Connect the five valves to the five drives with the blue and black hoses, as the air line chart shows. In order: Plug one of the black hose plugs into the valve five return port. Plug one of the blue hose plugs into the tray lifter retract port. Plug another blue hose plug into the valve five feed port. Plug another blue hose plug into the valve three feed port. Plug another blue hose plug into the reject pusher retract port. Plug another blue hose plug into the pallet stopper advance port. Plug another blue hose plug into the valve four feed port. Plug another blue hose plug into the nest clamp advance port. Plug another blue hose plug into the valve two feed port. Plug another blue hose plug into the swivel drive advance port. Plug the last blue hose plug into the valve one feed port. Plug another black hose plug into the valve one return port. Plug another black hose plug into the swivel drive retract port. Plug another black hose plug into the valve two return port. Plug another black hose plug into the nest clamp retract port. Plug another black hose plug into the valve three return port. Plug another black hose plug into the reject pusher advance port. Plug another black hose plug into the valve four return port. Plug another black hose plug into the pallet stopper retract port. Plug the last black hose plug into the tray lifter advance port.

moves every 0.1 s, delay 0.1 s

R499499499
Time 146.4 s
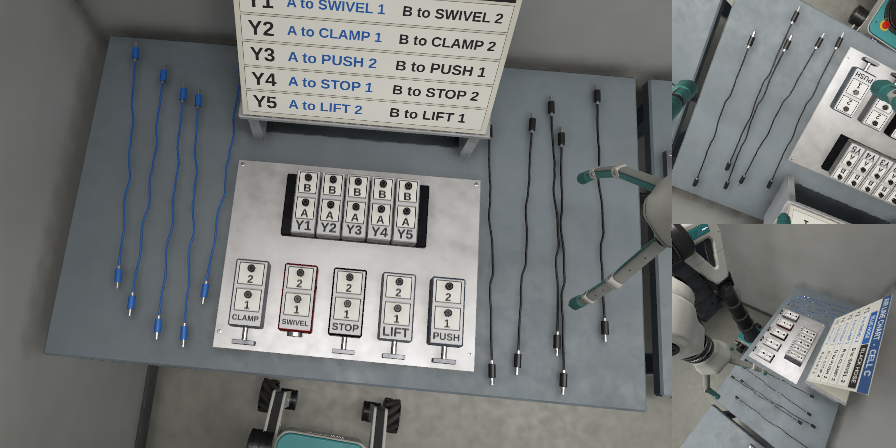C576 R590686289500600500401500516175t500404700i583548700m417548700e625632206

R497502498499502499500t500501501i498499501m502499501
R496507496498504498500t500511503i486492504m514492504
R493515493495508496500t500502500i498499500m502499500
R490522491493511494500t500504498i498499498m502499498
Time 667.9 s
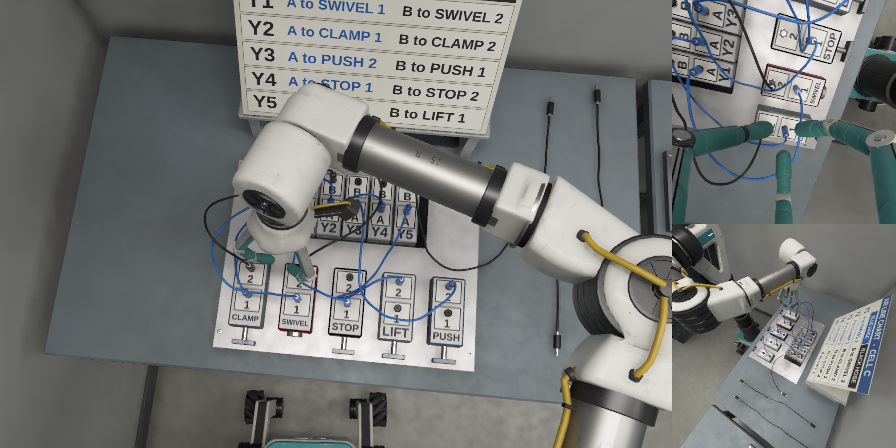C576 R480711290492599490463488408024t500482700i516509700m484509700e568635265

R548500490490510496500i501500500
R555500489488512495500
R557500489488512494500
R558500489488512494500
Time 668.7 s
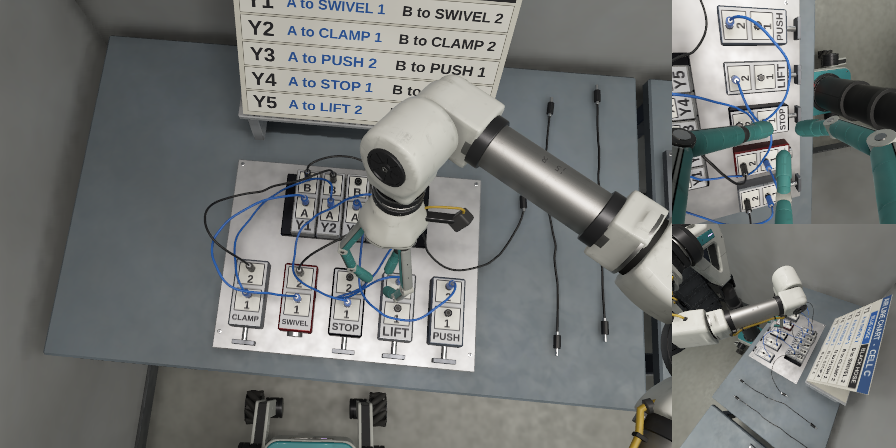C576 R518712282497594466439472426024t500482700i517509700m484509700e589638253

R557505489488511495500
R555513489489510495500
R554520489490510495500
R553525490491509495500
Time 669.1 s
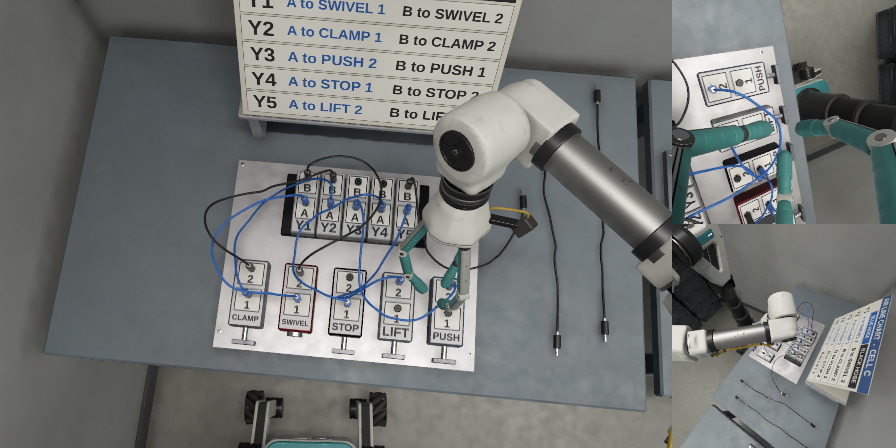C576 R538714278497589454428466439025t500481700i517509700m484510700e598639246

R552526492491509495500
R551527491491509495500
R550528490491509496500
R550529490491509496500
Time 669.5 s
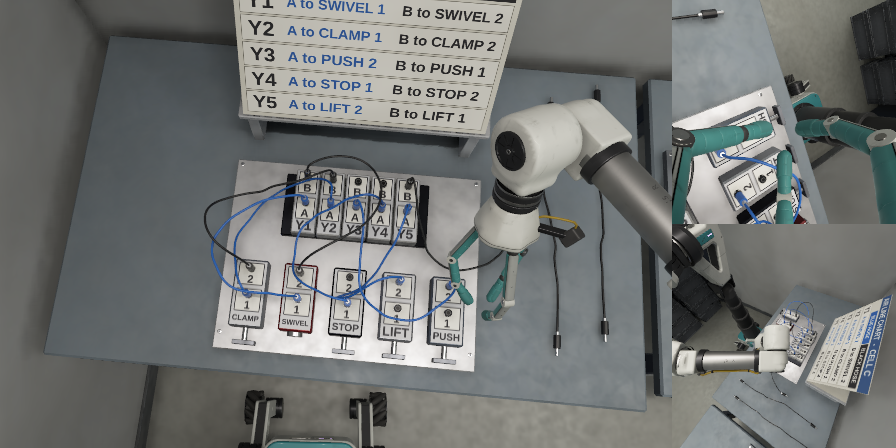C576 R556723274496583445420464451025t500481700i517509700m484510700e604643240

R550530490491508496500
R550531491492508495500
R549532492492508495500e501512498
R548534492493507496500
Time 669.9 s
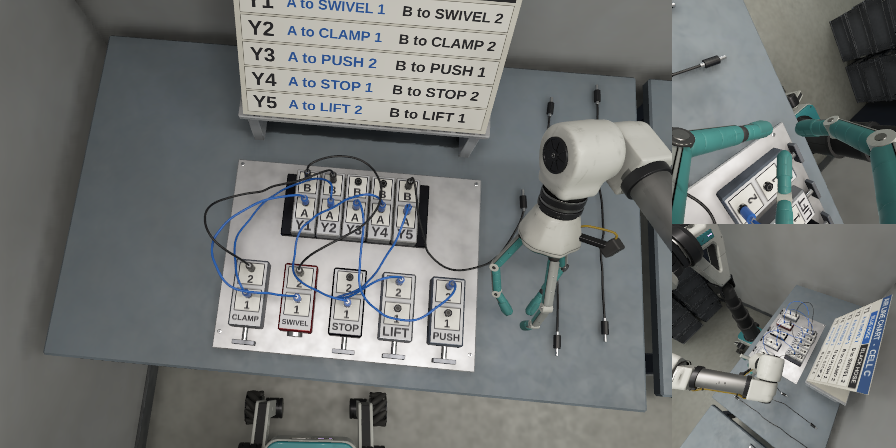C576 R573734271493577437414463464025t500481700i517509700m484510700e607648237

R545536493494506497500
R541540493495505497500
R536543492496504497500
R530543492497503498500
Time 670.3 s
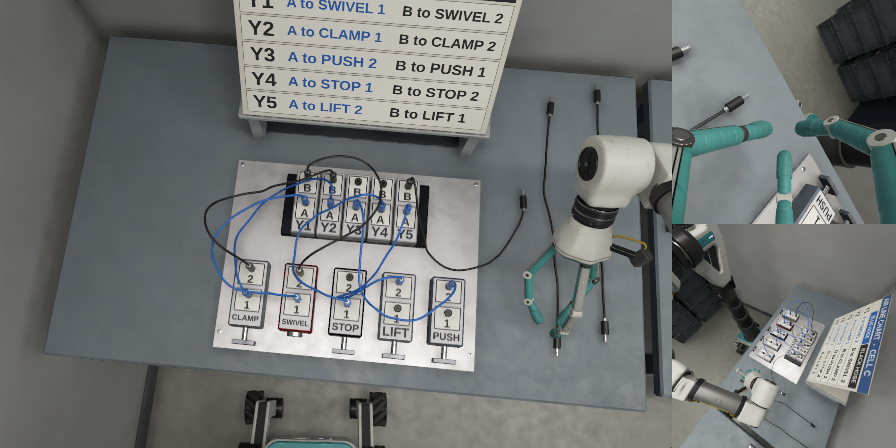C576 R589747269491572431411463474025t500481700i517509700m484510700e606654237

R524539491499502498500
R516532491
R509523492
R504514494500500499500
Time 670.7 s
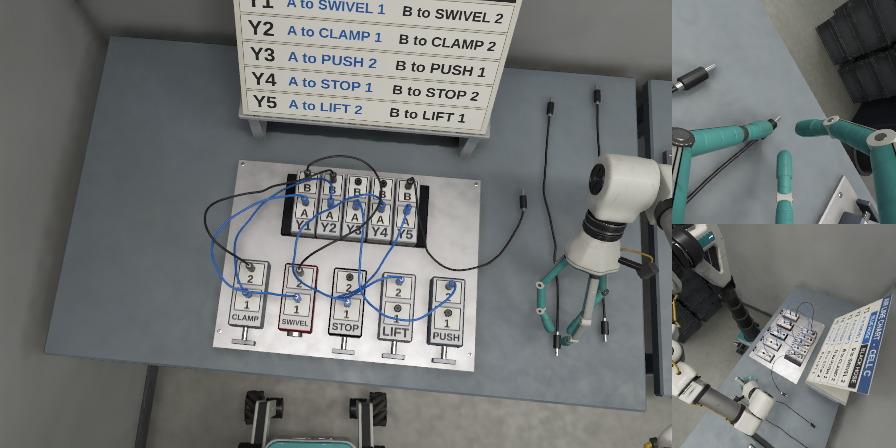C576 R597760266490571430410464477025t500481700i517509700m484510700e603662239

hold
R499501498
hold
hold
hold
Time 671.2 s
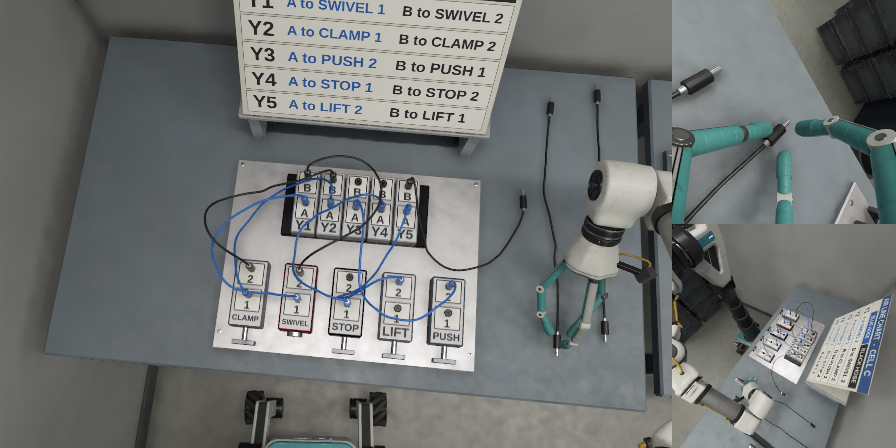C576 R598763265490571430409465477025t500481700i517509700m484510700e602664239

hold
hold
R498498498
hold
hold
R499498499
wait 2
R499503495500502500500
R499507491500503500500t500501500i499499500m501499500
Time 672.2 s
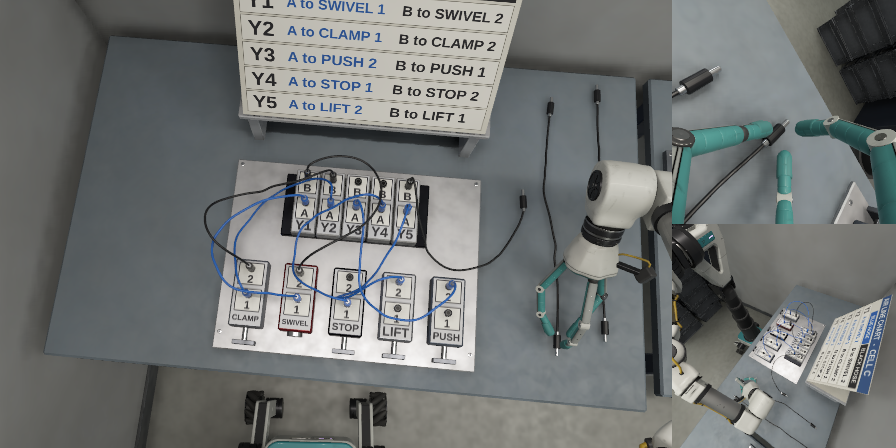C576 R597762265490571430409465477025t500481700i517509700m484510700e603664239

R500509490500503500500i499500500
R500508493501503500500i499500500
R499507496t500501500i499500500
R499505498500501500500t500503500i497498500m503498500
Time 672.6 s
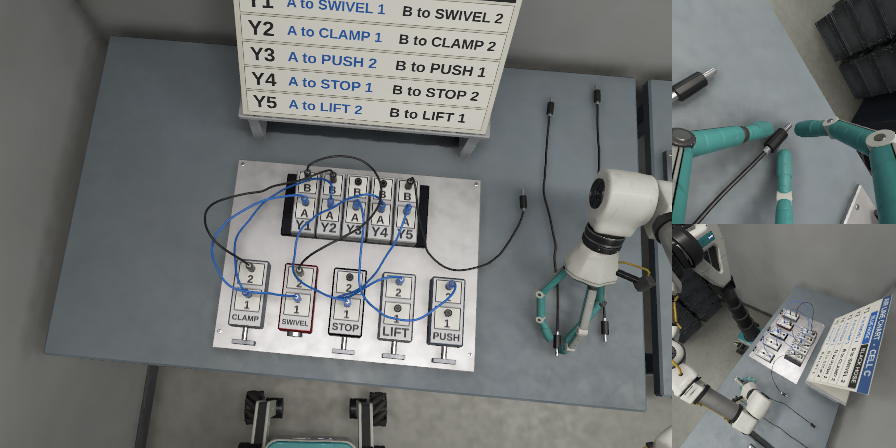C576 R598766263488571430409465480023t500482700i516509700m485509700e603665237

R499504500t500503499i496497499m505497499
R499503501t500505498i492495497m508495497
Rt500504499m507496498
hold
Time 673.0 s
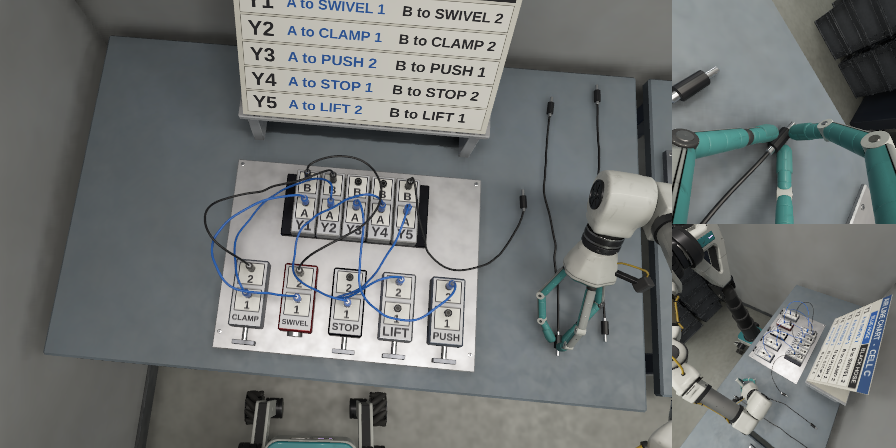C576 R598767263487571430409465481010t500488698i509505698m490507698e603667238

Rm504496498
Rt500502500i499499500m504495498
Rm504494498
hold
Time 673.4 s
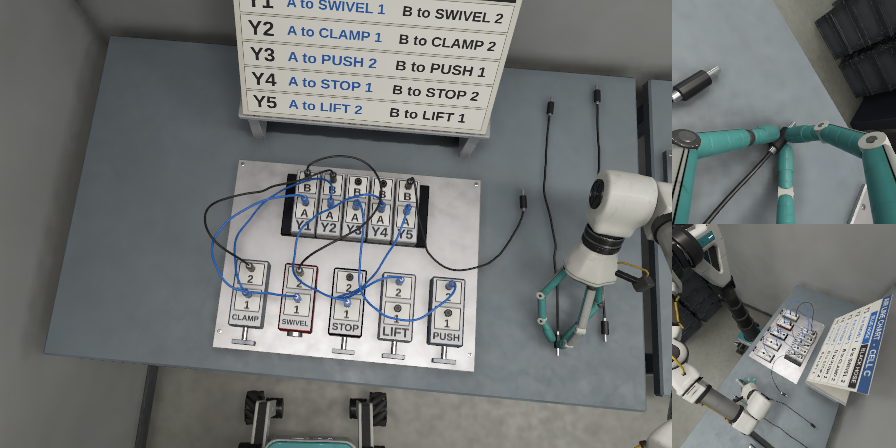C576 R598767263487571430408465481008t500488698i507504697m491507699e602667238

hold
hold
hold
R498498499
R498496499
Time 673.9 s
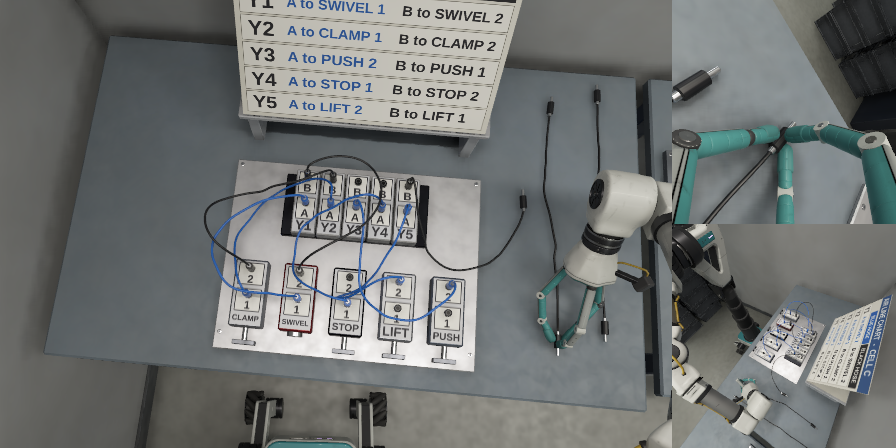C576 R598767263487571430408465481008t500488698i507504697m490507699e602667238

R498492499
R499488499t500502500i500501501m502495499
R498484502500503500500i501501501
R497480506500506500500m501496499
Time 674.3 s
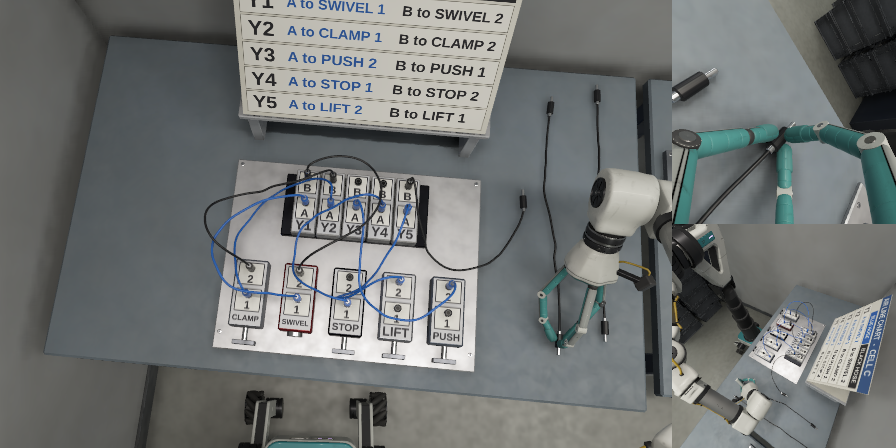C576 R598765263487571430409465481009t500487699i507504698m490506699e603666237

R493475511499511500500m502497499
R488470516498514501500
R482471520498515501500
R477475524498514501500
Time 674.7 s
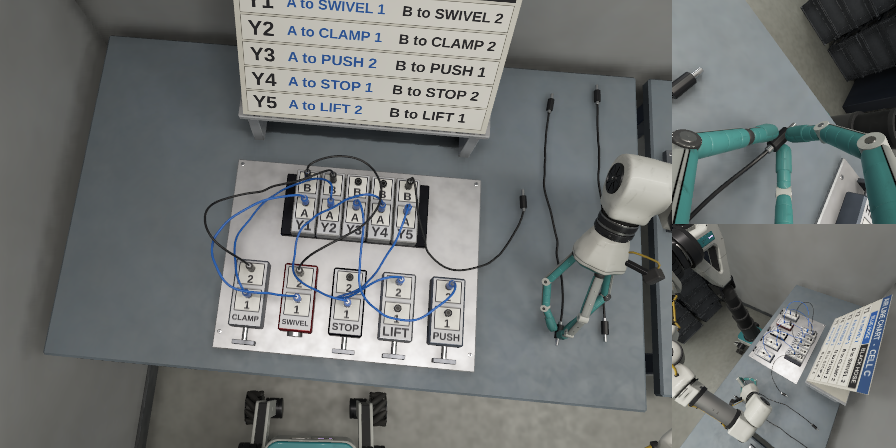C576 R595757268478570432407464493009t500487699i507504698m489506699e604664237

R472478525498514501500
R469480526498514501500
R467484525498513501500
R466489524498513501500
